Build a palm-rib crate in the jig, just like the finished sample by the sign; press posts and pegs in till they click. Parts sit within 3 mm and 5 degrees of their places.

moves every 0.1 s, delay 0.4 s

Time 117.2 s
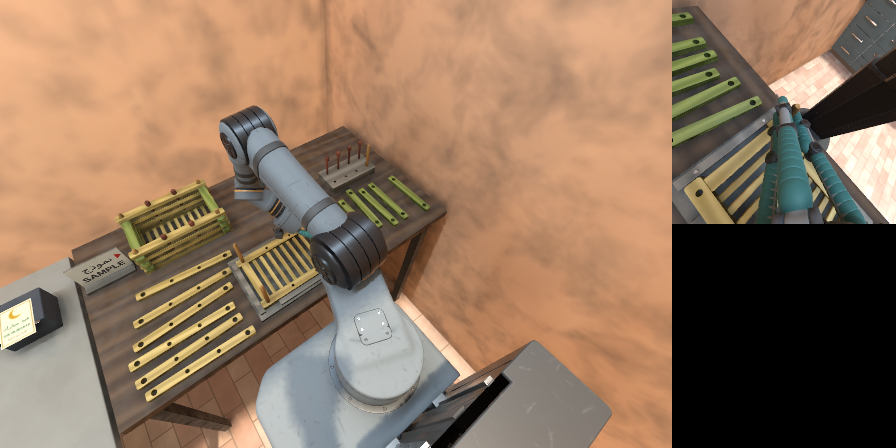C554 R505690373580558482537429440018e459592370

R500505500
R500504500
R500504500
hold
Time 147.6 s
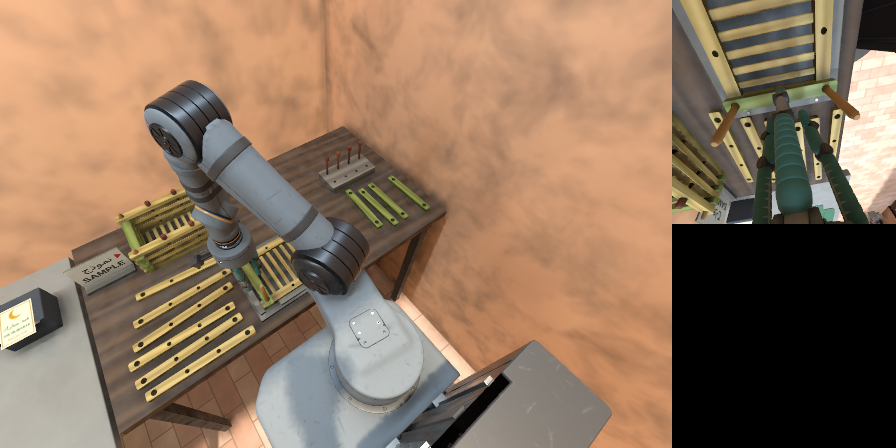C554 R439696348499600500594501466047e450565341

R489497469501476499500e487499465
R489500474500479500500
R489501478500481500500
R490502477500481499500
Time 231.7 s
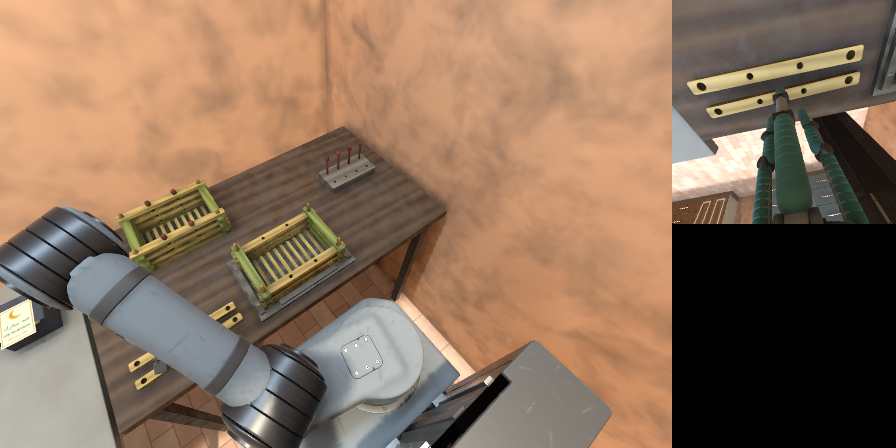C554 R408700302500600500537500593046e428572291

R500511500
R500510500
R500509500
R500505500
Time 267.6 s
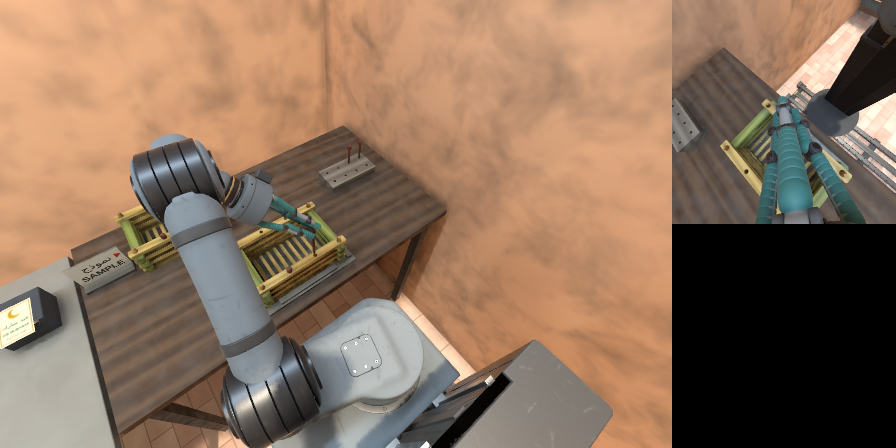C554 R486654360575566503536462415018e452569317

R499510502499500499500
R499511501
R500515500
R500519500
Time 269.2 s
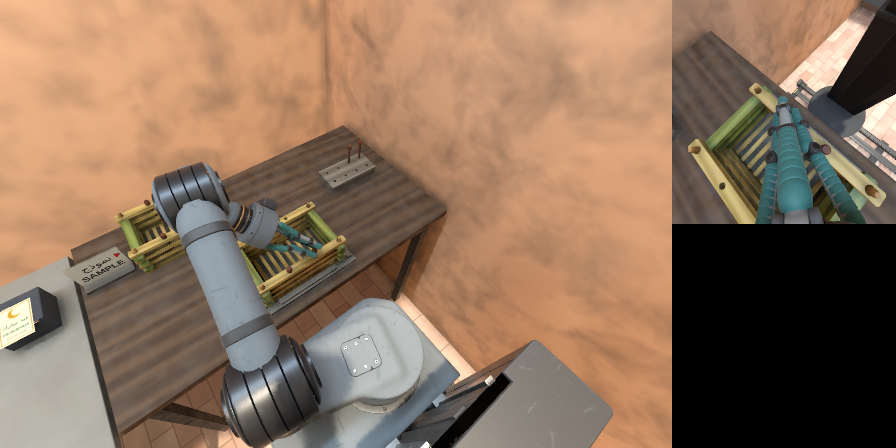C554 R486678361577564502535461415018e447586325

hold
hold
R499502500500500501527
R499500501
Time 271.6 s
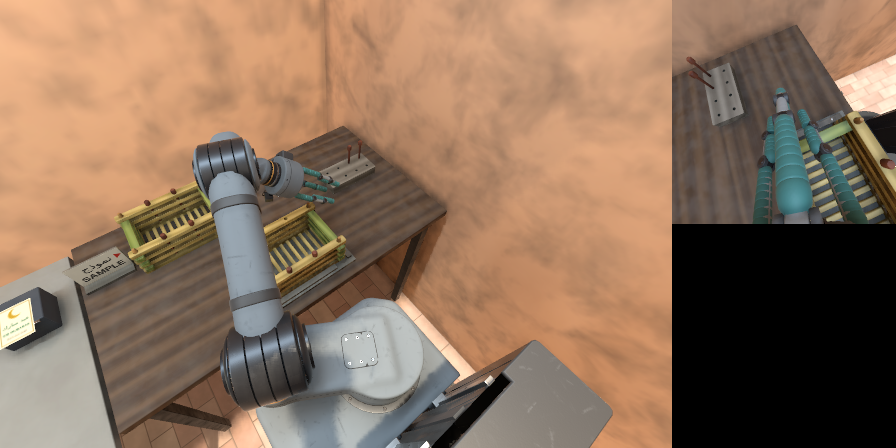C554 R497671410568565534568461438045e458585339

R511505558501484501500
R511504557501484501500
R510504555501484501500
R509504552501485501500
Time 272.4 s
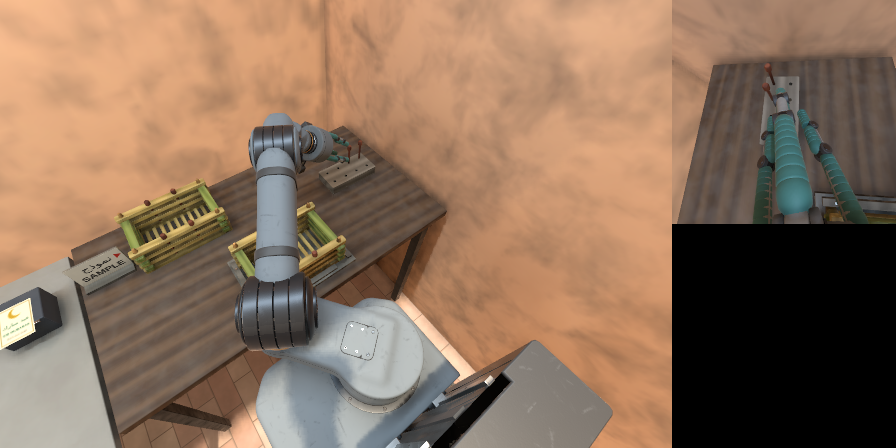C554 R506674457548565559588461472045e473595362

hold
hold
hold
R503504504500500500487
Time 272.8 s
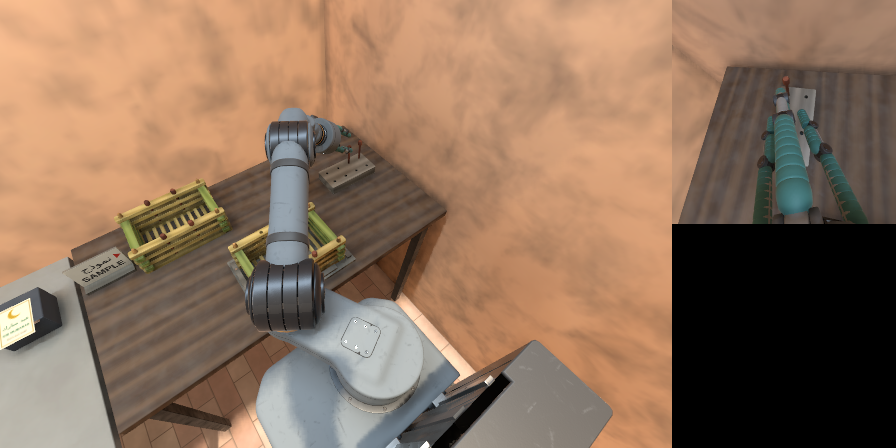C554 R508675467542565563590462480045e479598369

R505509509
R508514513
R509516516
R509514514
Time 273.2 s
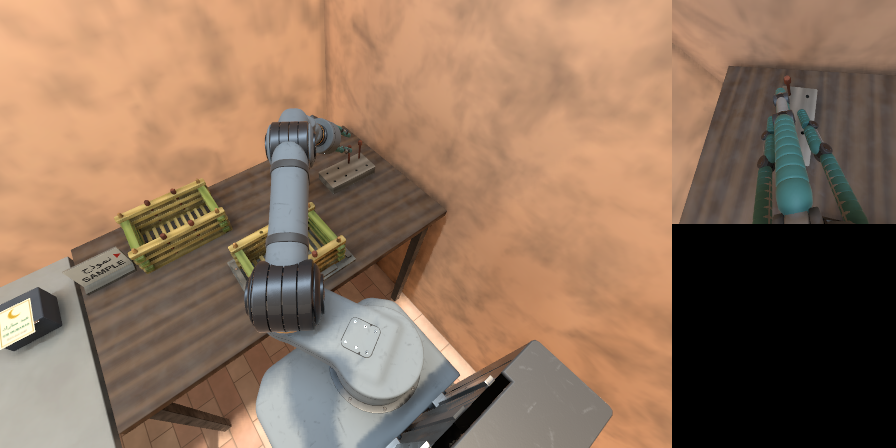C554 R508675467541565564590462480045e479598369

R506511511
R503505506
hold
hold
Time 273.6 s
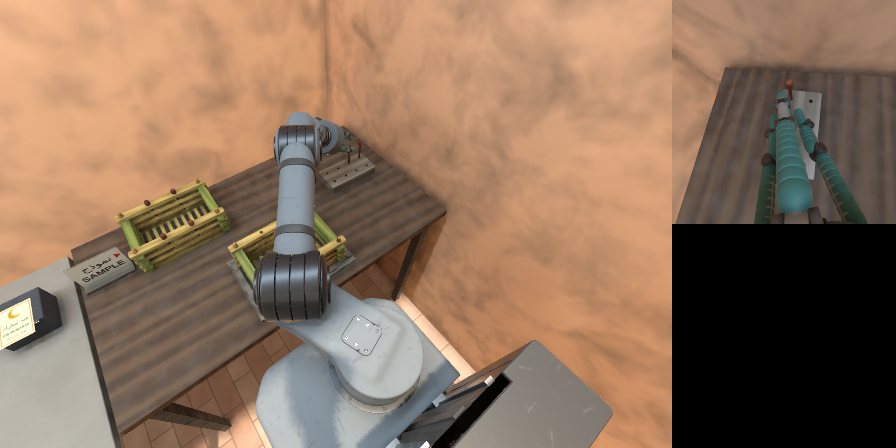C554 R512681473542566563590462480032e481603374

hold
R500501500500499500468
hold
R500500500500500500500
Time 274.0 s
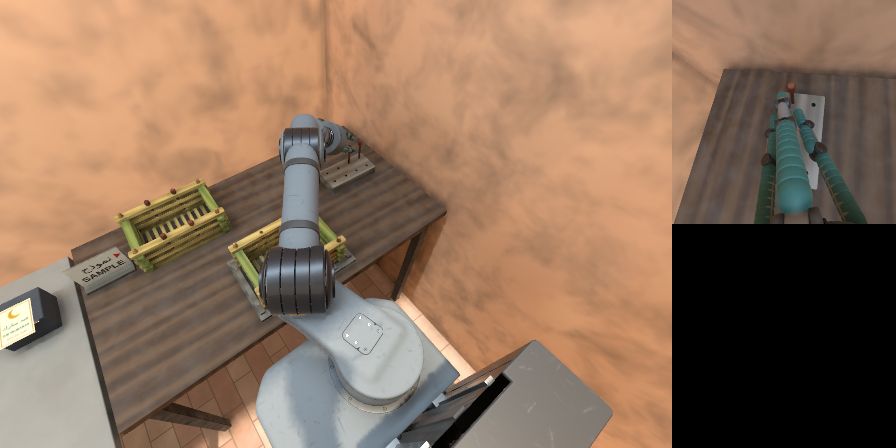C554 R513683475541565563590462480032e483607376

hold
hold
hold
hold
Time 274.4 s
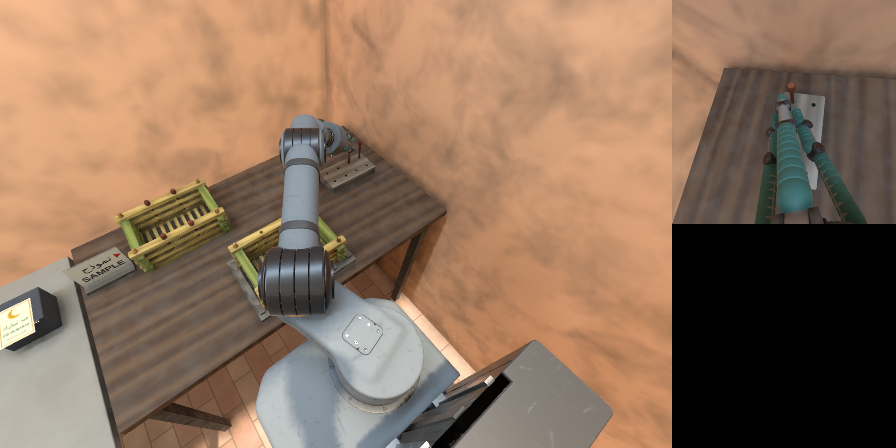C554 R513683475541565564591462481022e483607376

hold
R500499500
R500492500
R499482500
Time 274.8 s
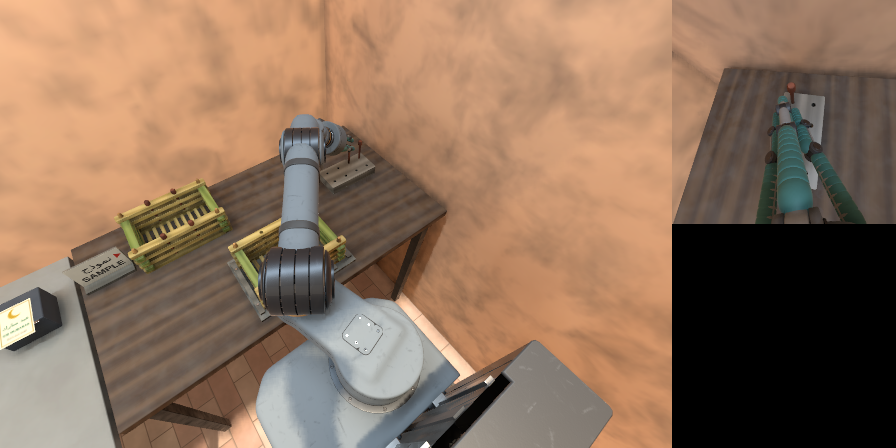C554 R513683475541565564590462480019e483607376

R499466499
R498455497
R492454487500503500500
R484461476500506500500
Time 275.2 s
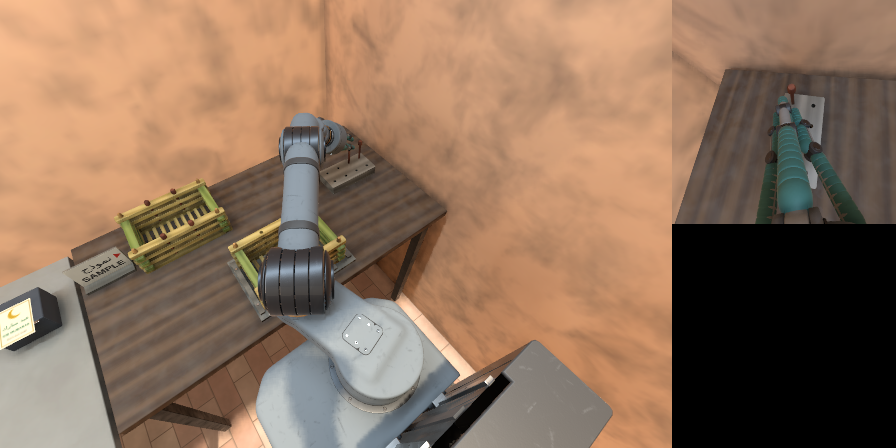C554 R513681475541565564590462480018e483606376

R475475465499508500500
R469488458499510499500
R468496455499511499500
R467497454500511499500
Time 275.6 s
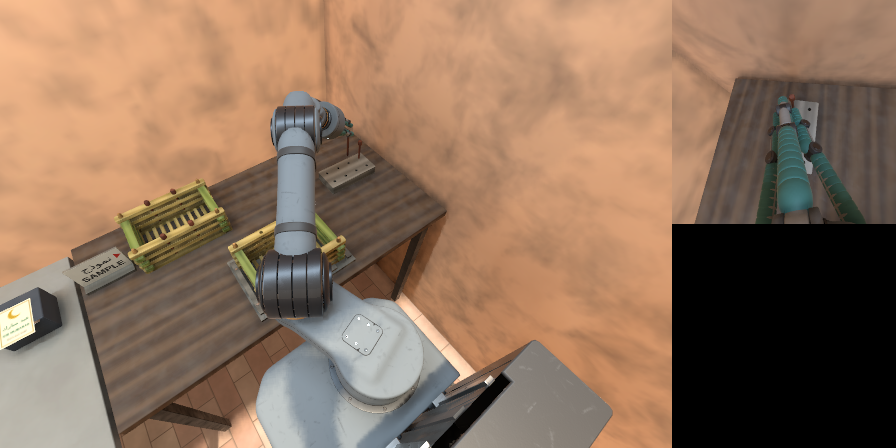C554 R510663472542565563590463478018e482592372

R468497453500511500500
R468497453499511500500
R468497454499511499500
R467497454499511499500
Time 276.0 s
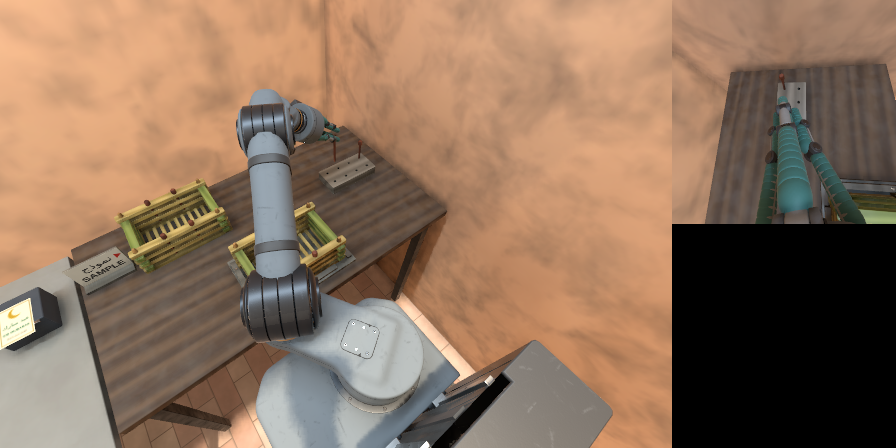C554 R498658454550565557587463467018e471584361

R467497454499511500500
R467497454499511500500
R468497453499510500500
R467497454500510499500
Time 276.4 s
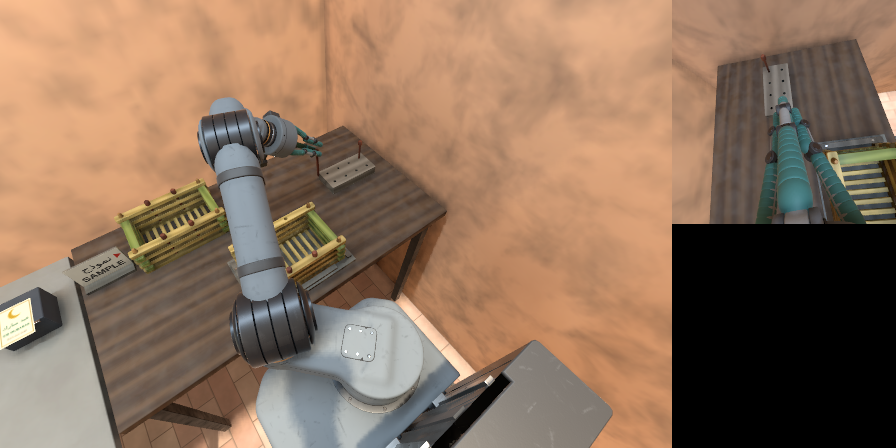C554 R484656435558565549581463455018e459580350

R467497454500511499500
R467497454499511500500
R467497454499511500500
R467497454500510500500
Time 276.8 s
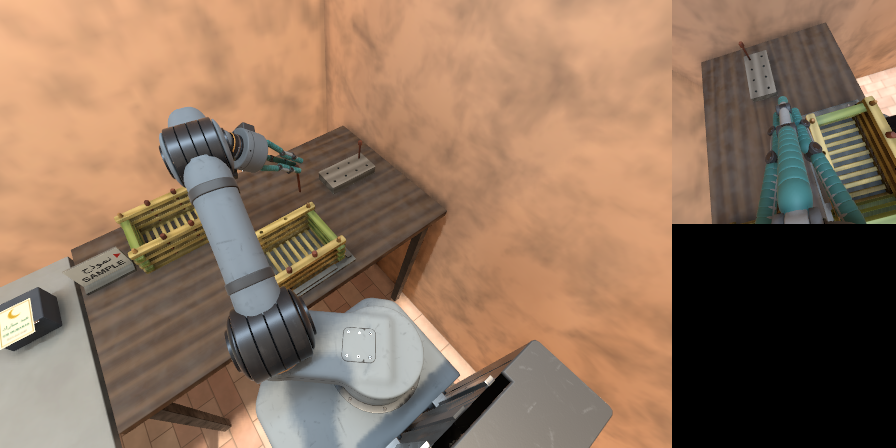C554 R470654415564566540574463444018e449578340

R468497455500510500500
R471498459499509500500
R481504472499507499500
R490509486
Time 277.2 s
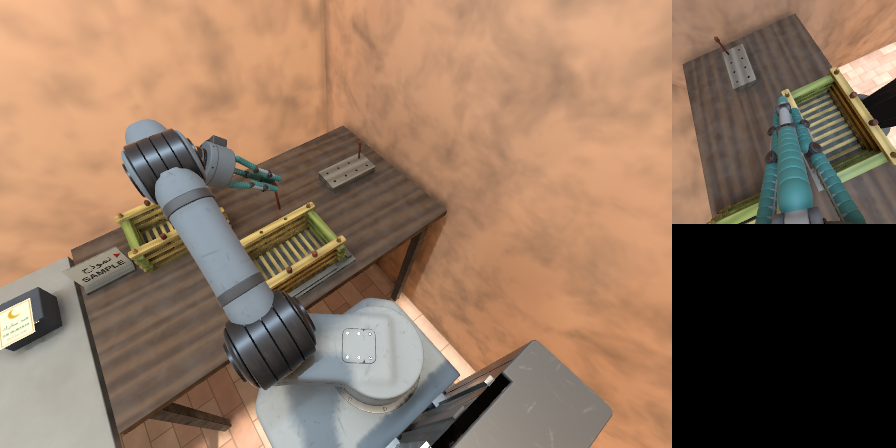C554 R456653396569566530565463434018e439578332

R497508495500502500500
hold
hold
hold
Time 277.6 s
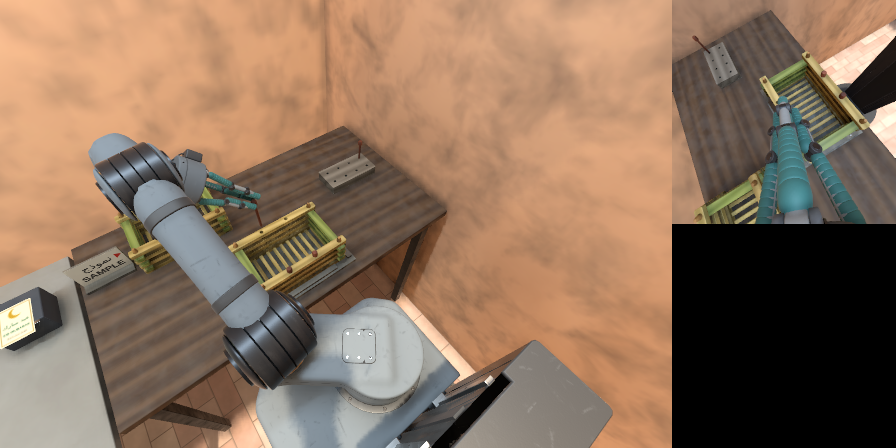C554 R446653381572565523557462427018e431579327

hold
R500504500
R500508498
R500510498
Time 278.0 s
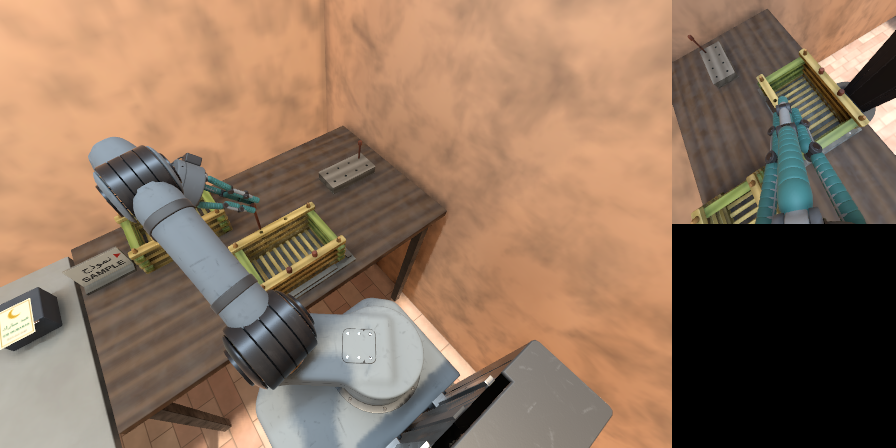C554 R445654381572566522557463427018e430581327

R500511499
R500515500
R500520501
R499523501e497516501
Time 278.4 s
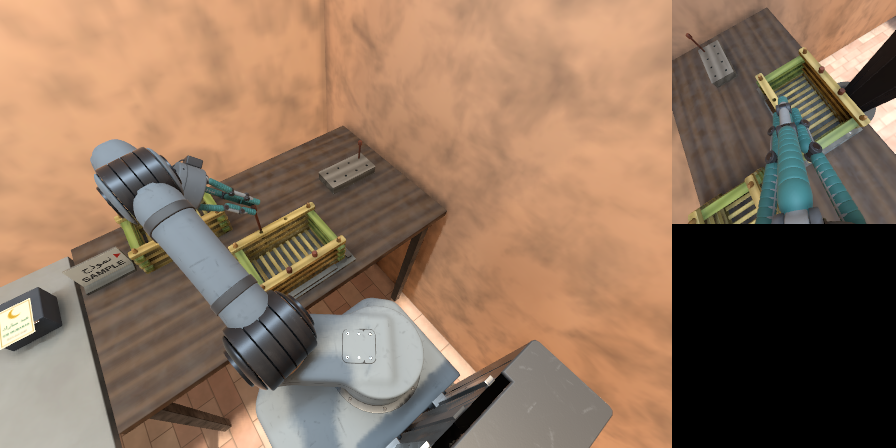C554 R445656380572566522557462427018e430582327

R499525500e497520499
R500526499e496518502
R500526500e497516503
R500525500
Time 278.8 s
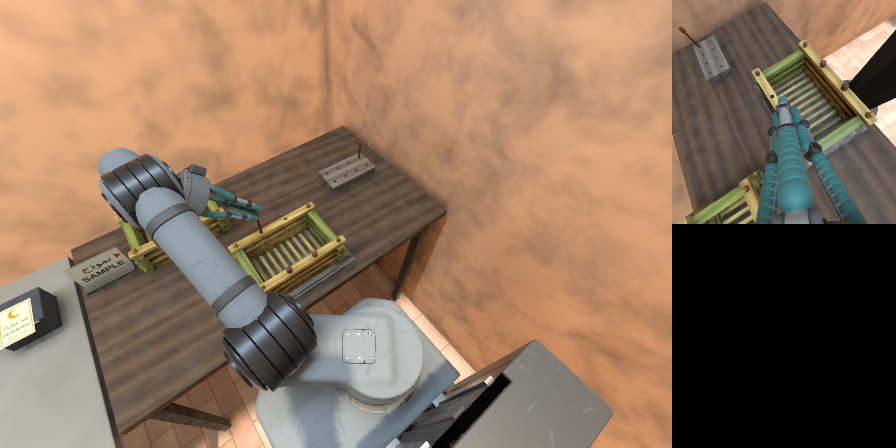C554 R445664380572565522556462427018e429585328

R500524501
R500519500
R500515500
R500513500
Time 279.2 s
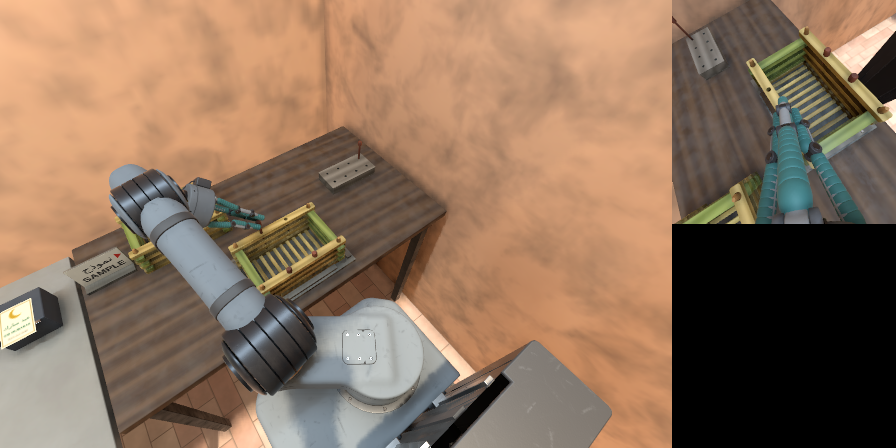C554 R445674380572565523557463427018e427594329

R500512500
R500509500
hold
hold
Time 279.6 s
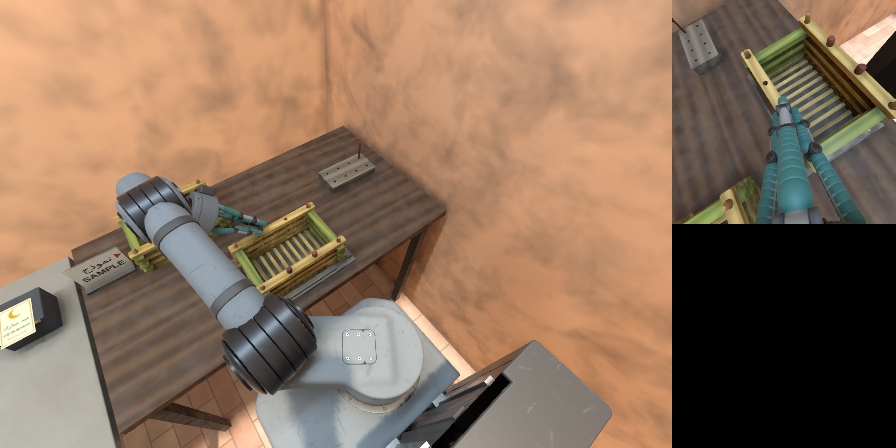C554 R445680380572565523557463427018e426598329

R500502500499500501527
R500500500
hold
R500499501500500500500
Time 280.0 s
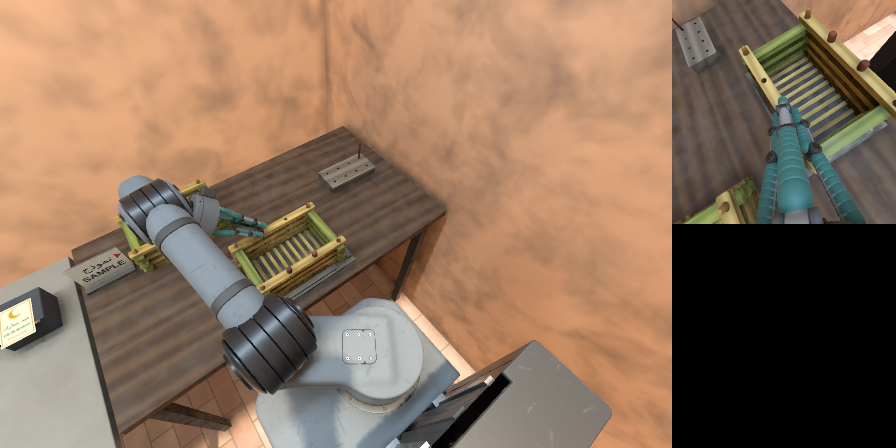C554 R445682380572565523557463427018e426600330

R500498500
R500496500
R500490500
R502484503
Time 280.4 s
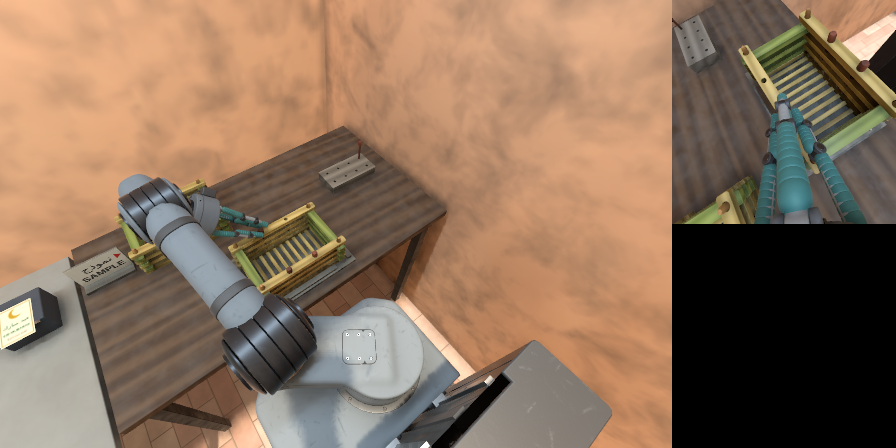C554 R445682380572566522557462427032e426600329

R511481515500497500500
R522483529500495500500
R530490538500493500500
R533497542500492500500
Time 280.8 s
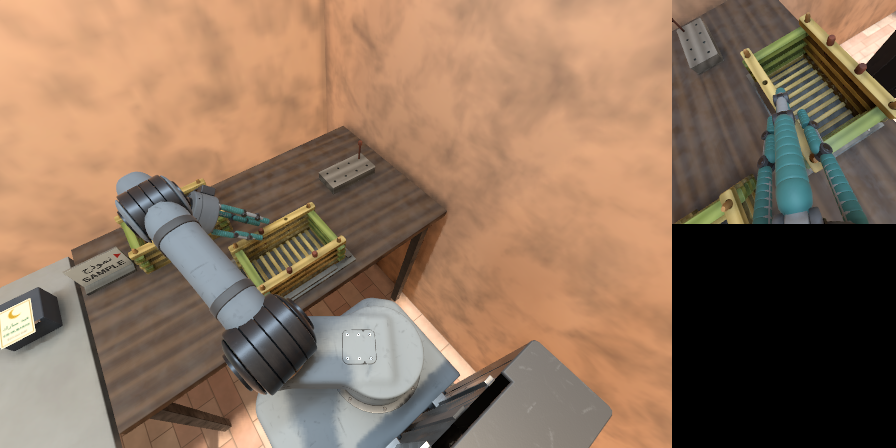C554 R445679380572566522557462427045e427598329

R533501543500492500500
R532501544500492500500
R533501544500492500500e523504519
R534501545501492500500e524505519
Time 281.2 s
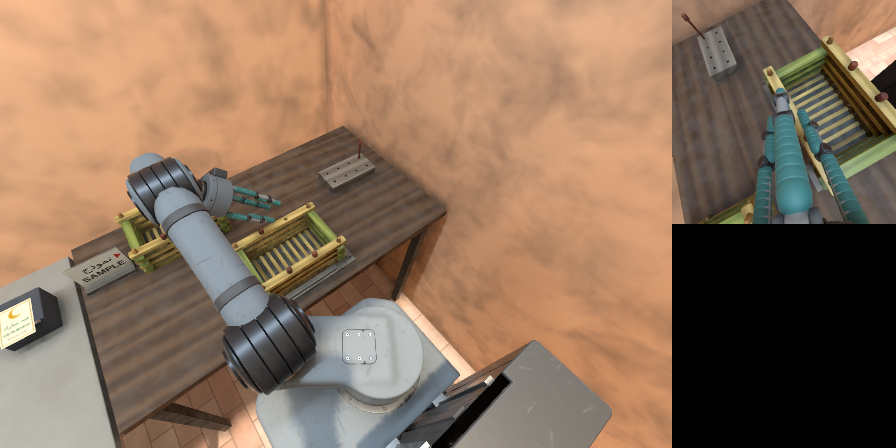C554 R455673393570566528563463432045e432592333

R533501543501491500500
R532501544500491500500
R533501544500491500500
R533501544501491500500
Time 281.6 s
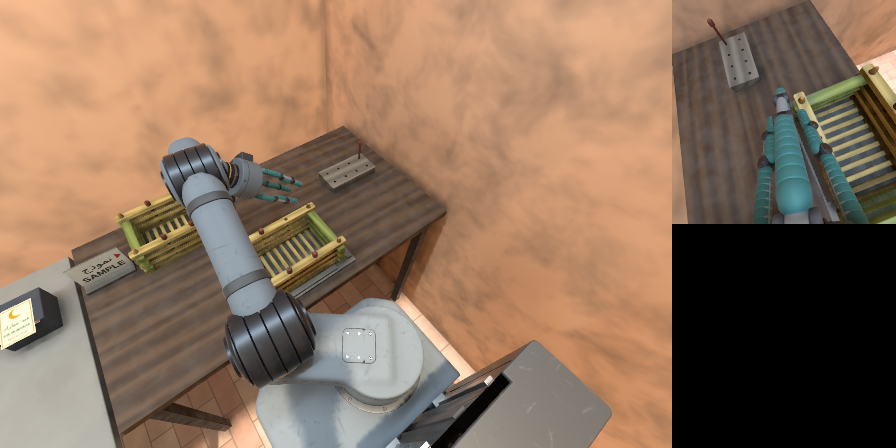C554 R470674412567566535570462439045e442592342

R533501544501491500500
R533500545500491500500
R532501544500492501500
R533501545501492501500
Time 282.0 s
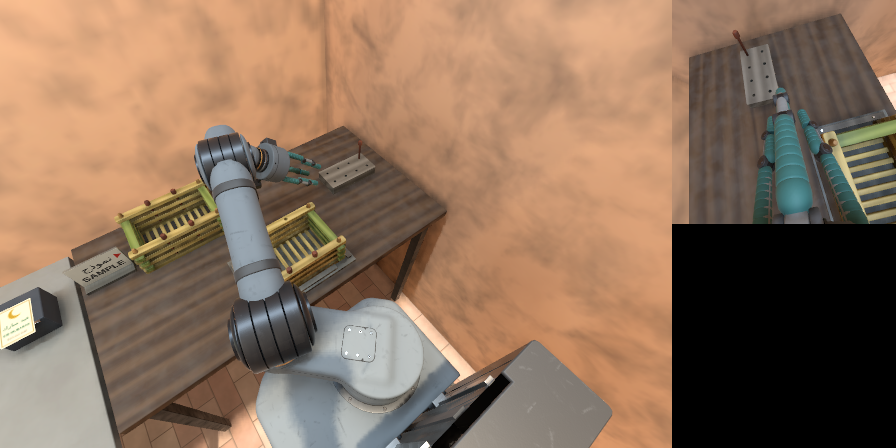C554 R484674430562566543577462449045e453592351

R532501545501491501500
R533501544501491500500
R531501543501491500500
R529501540500491501500
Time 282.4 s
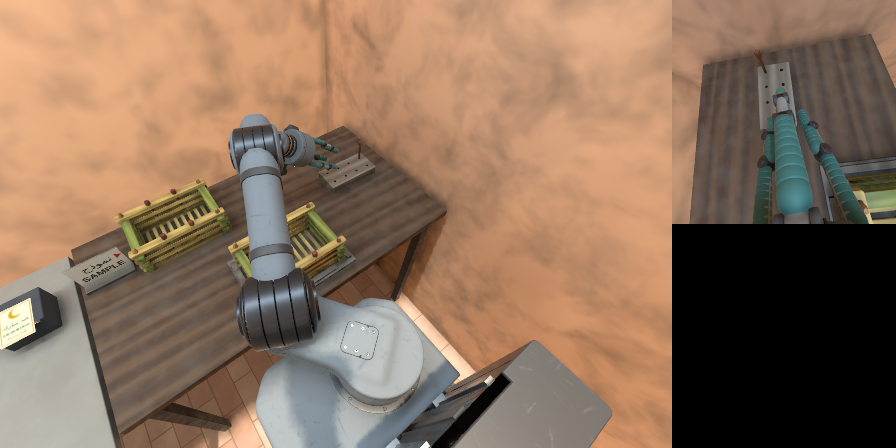C554 R498674449556566550582462458045e464595361

R522500531500493501500
R514500521501496501500
R505500510501497500500
hold
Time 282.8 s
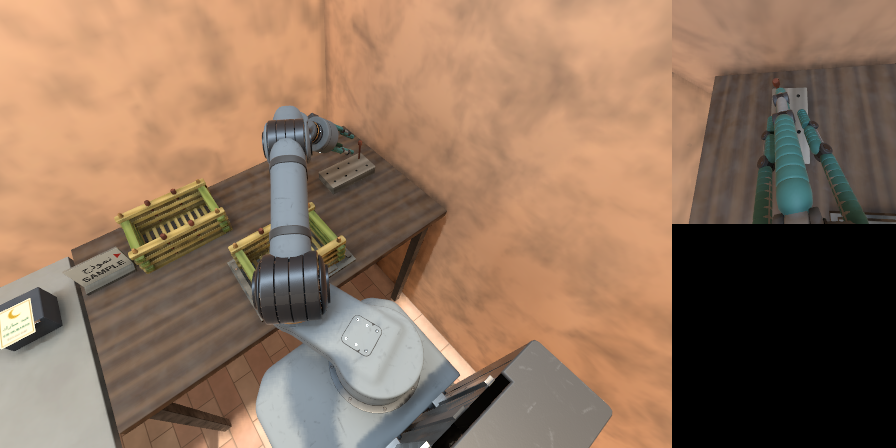C554 R512675468550566556586461468045e477599372

hold
hold
hold
R500500501
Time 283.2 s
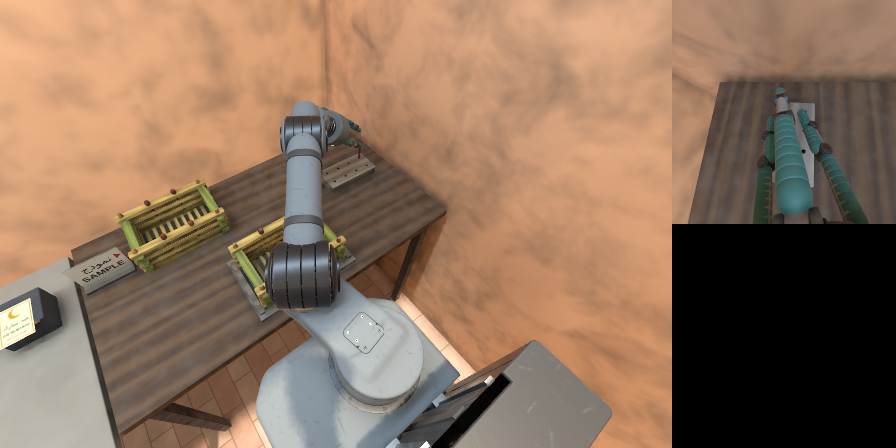C554 R517675475547566559588462473045e484601378

hold
hold
R503504504500500500487
R507509508
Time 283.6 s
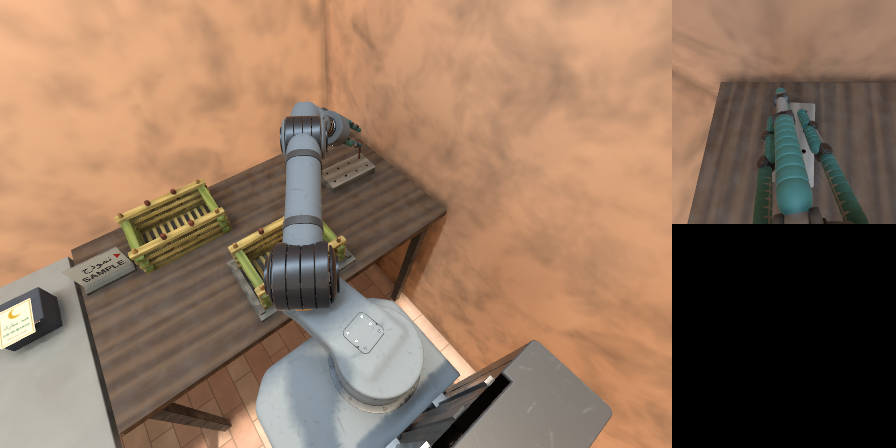C554 R517675475547566559588462473045e484601378

R510514512
R511516515
R511514514
R509511510501500500500
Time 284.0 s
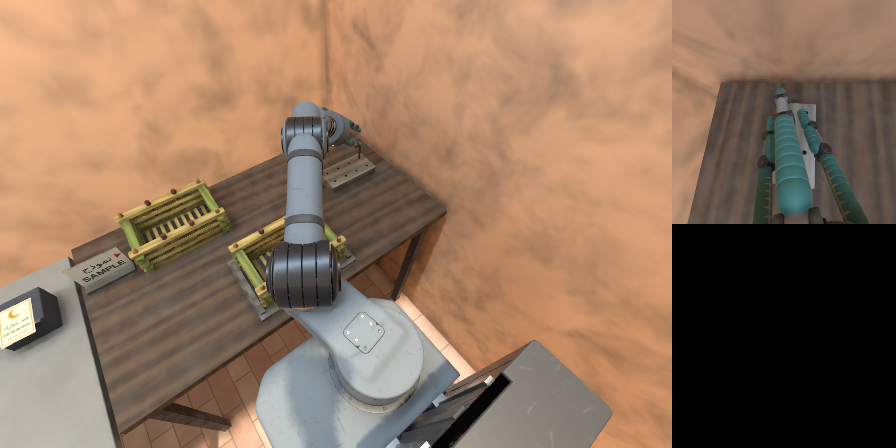C554 R518676476547566559588462473042e485602379

R504506505
R500502502
hold
hold
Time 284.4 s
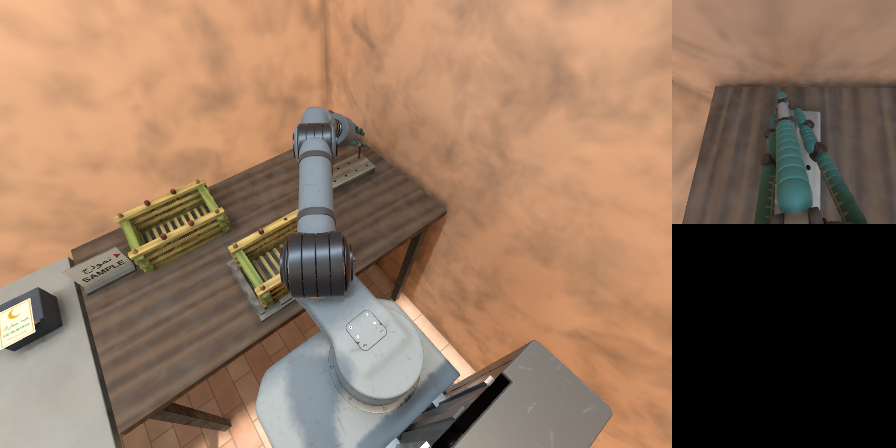C554 R523682482547566559588462472032e489609383

R500500500500500500468
R500500500
hold
hold
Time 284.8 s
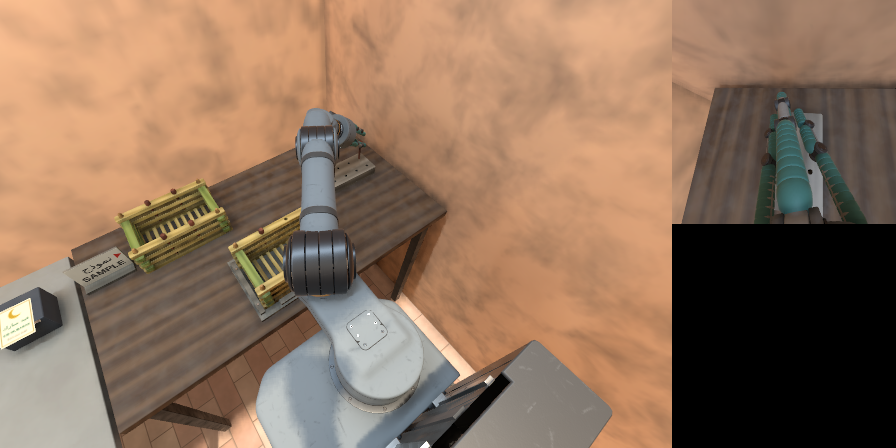C554 R523683483547565560588462472032e490611385

hold
hold
hold
hold
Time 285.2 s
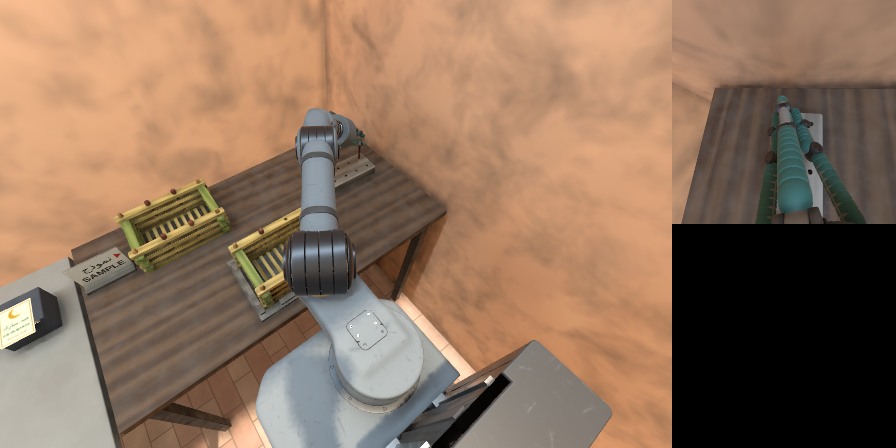C554 R523683483547565560588462472020e490611385

R500498500
R500491500
R500481500
R500465499
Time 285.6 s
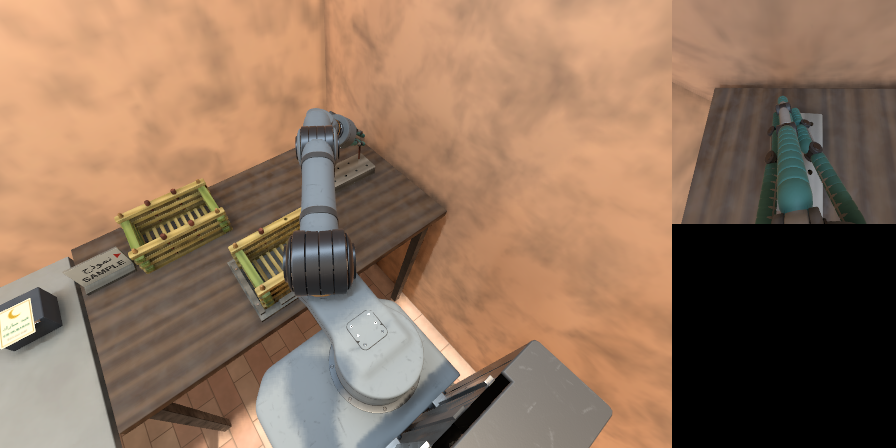C554 R523683483547565560588462472019e490611385

R498454497
R490454485499504501500
R482461473499508500500
R473476462500510499500
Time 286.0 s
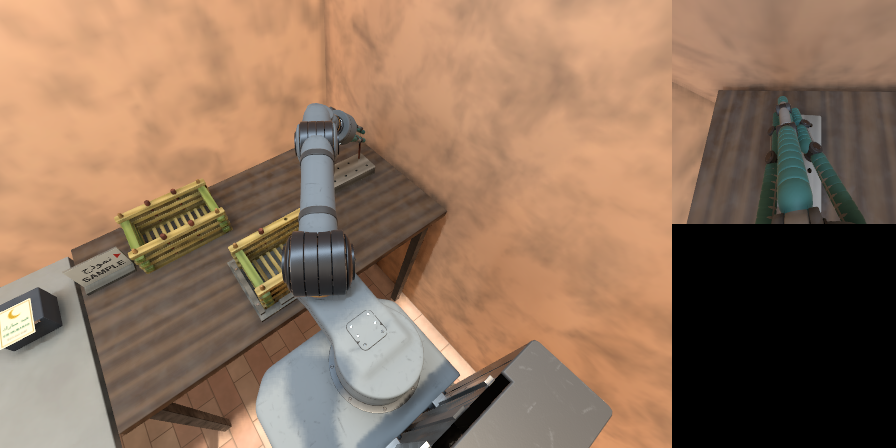C554 R523678483547565560588462472018e490608384

R468489455500512499500
R468495452500513499500
R468497451499514500500
R469497451499514500500
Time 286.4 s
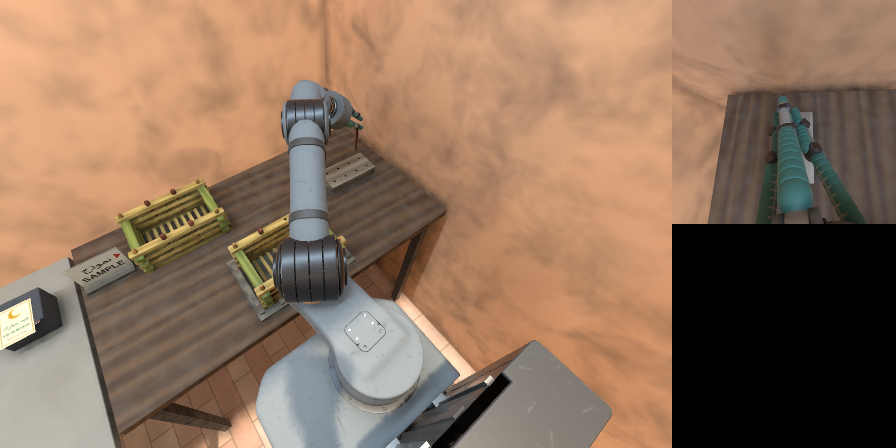C554 R518659475550565557587463467018e486592379

R468497451499513499500
R467497451499513499500
R467496451499514500500
R468497452499513500500
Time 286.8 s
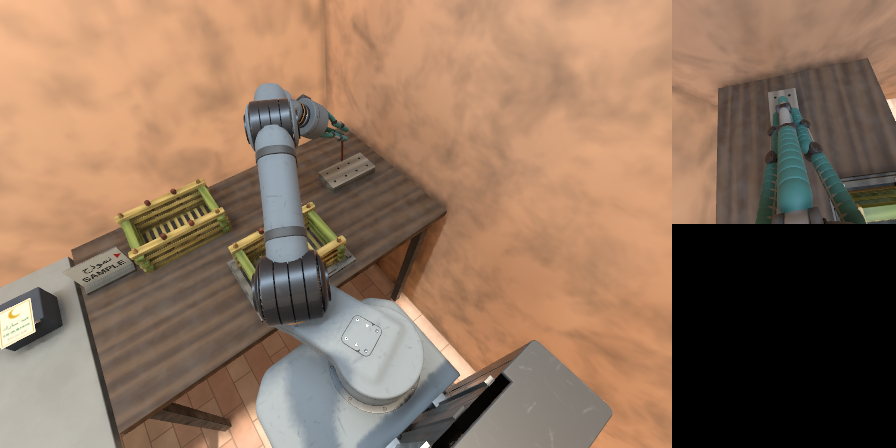C554 R504657455559566547580463452018e472586368

R467497452499513500500
R467497451500513499500
R467497451500513499500
R466497451499513500500
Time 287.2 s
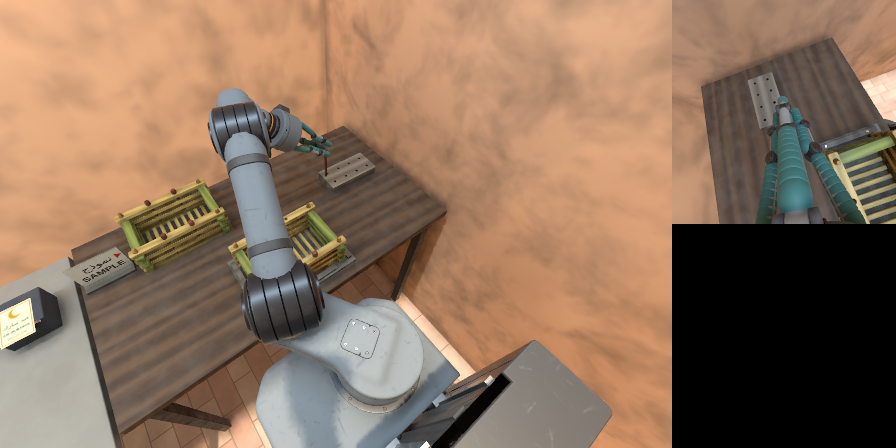C554 R491655434566566536570463439018e460582358

R467497452499513500500
R468497453499513500500
R471498457500512500500
R479503470500508500500
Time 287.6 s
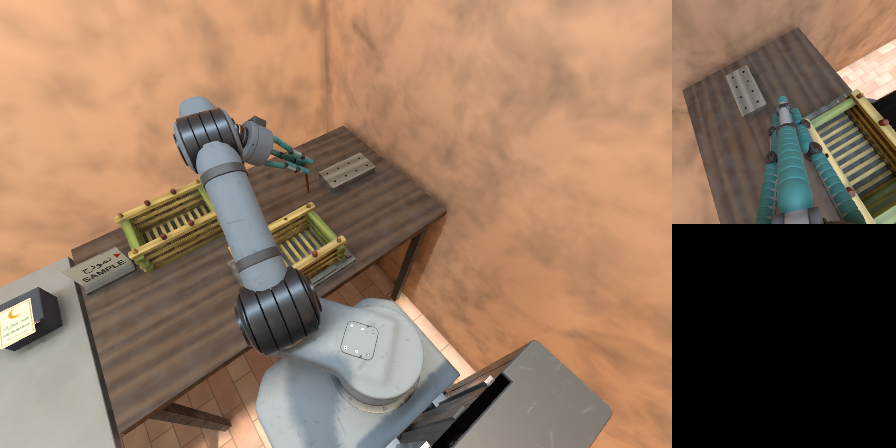C554 R477653414572565524558463428018e450580350

R489508483499505499500
R497507494
hold
R500500500
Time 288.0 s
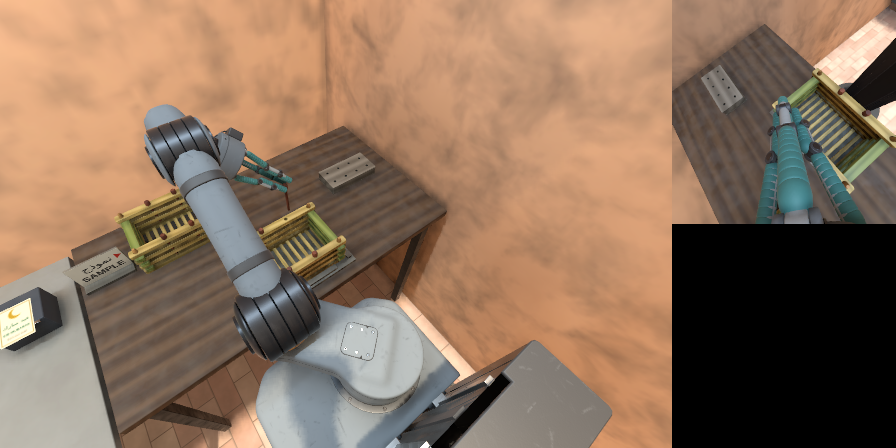C554 R464652396574566512546463419018e442580343

hold
hold
hold
hold
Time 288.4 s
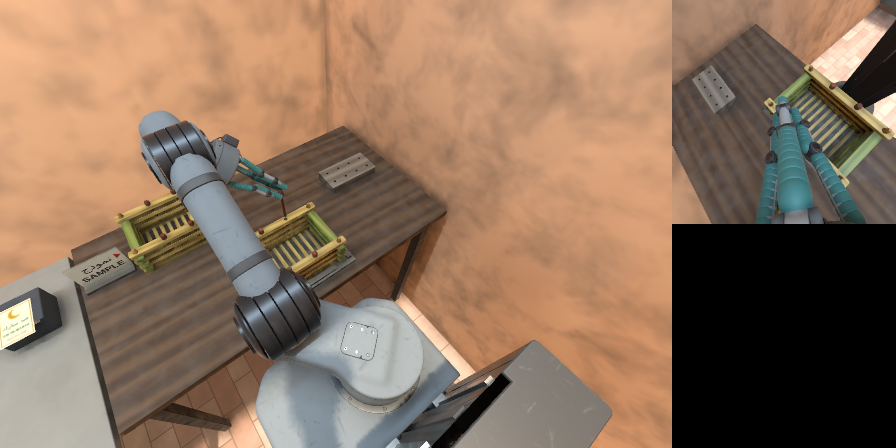C554 R463654393575565509543462418018e439582343

R499504500501500500500
R499507499
R499509499
R500511500
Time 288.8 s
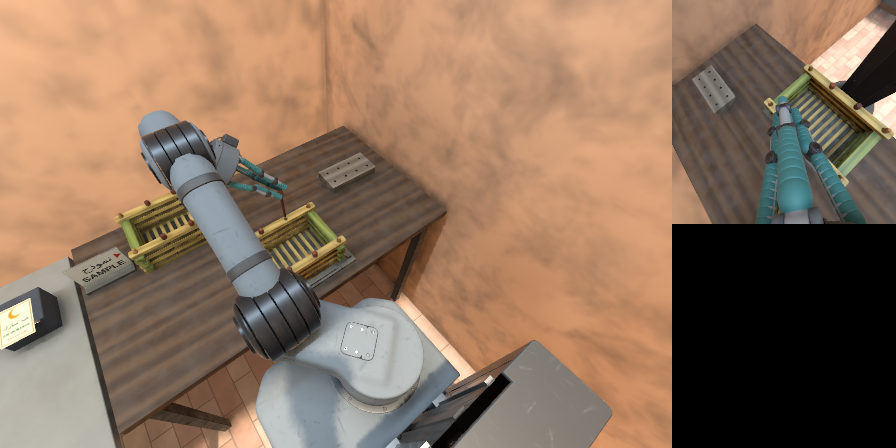C554 R462654393575566509543462418018e439582343

R500515500
R500519500
R499523500
R499525500
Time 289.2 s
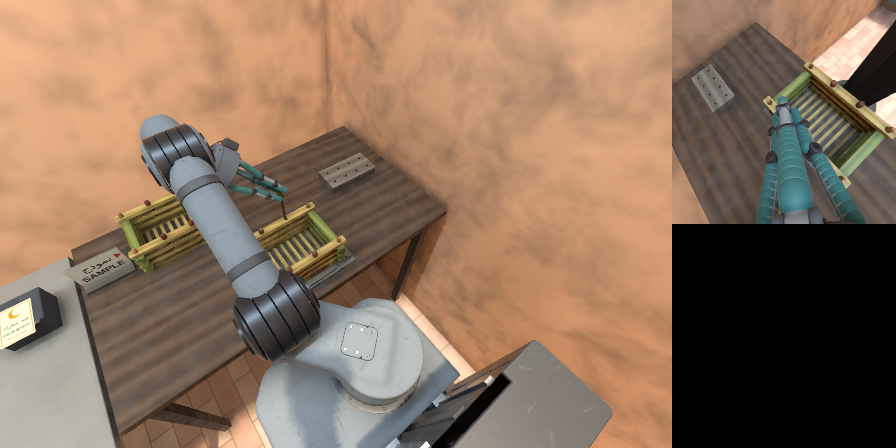C554 R462657392575565509543463418018e439583343

R500526500
R500526500
R500526501
R500524501
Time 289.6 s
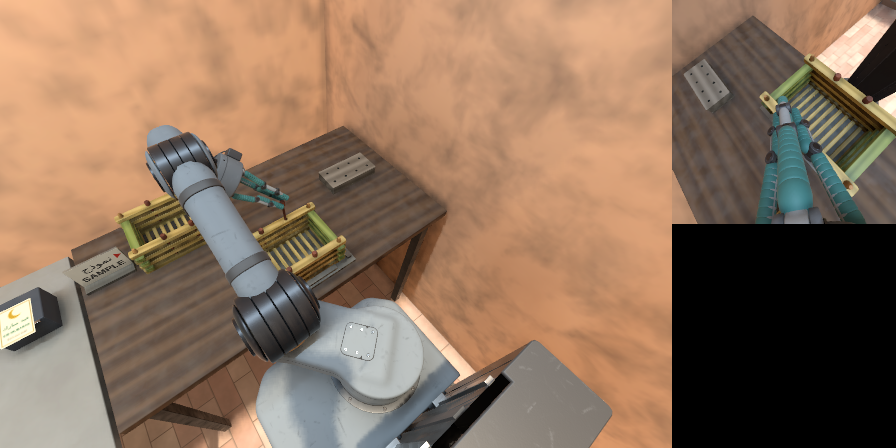C554 R462666392575565509542462418018e437588344

R500519501
R500515500
R500513500
R500512501
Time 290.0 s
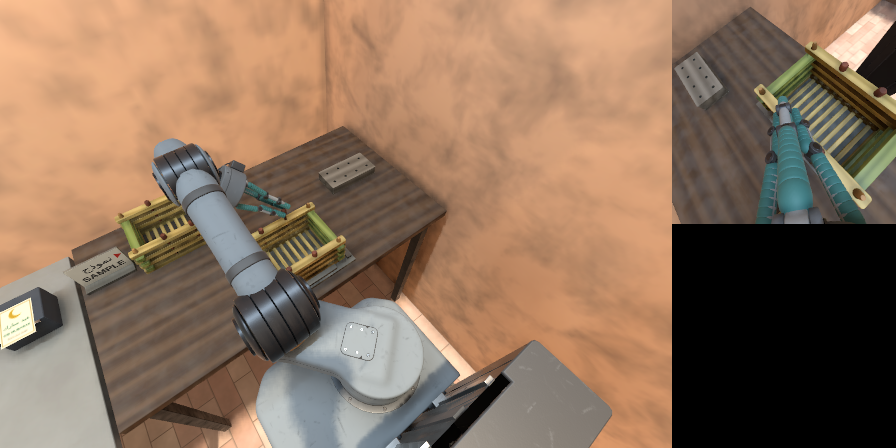C554 R462675393576565510543463418018e436595346

R500509501
hold
hold
R500502500500500500527
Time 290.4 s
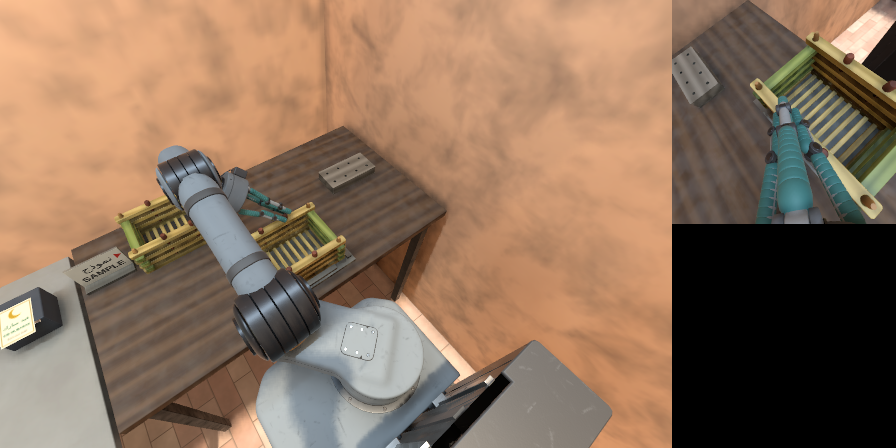C554 R462681393575565510543463418018e435599347

R500501500
R500500500
R500498501
R500497500
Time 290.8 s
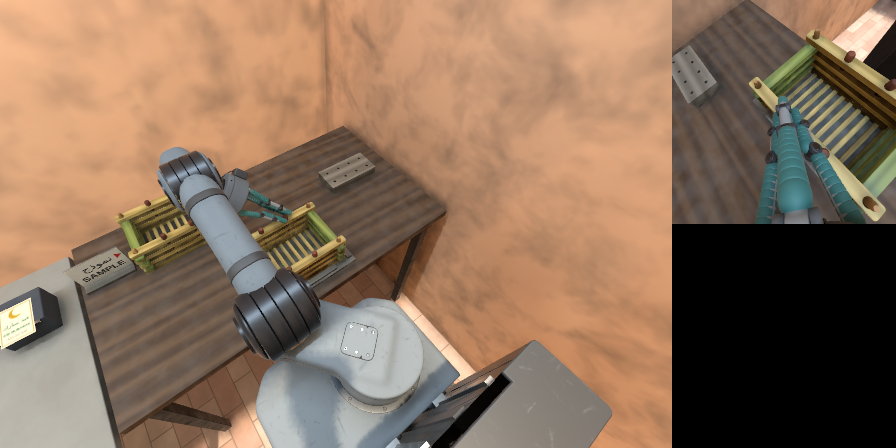C554 R462681393575565510543463418018e435600347

R499496500
R499490500
R499481500
R494467499
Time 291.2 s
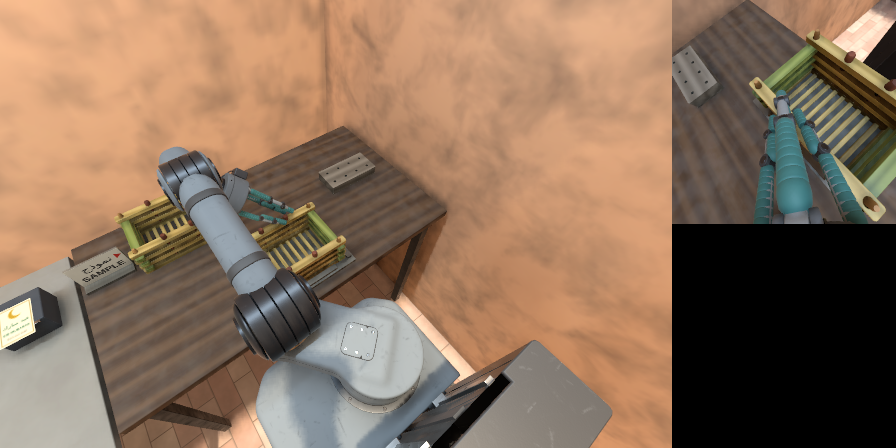C554 R462681393576565510543463418043e435600347

R487456498
R480453497
R477456497
R481467498
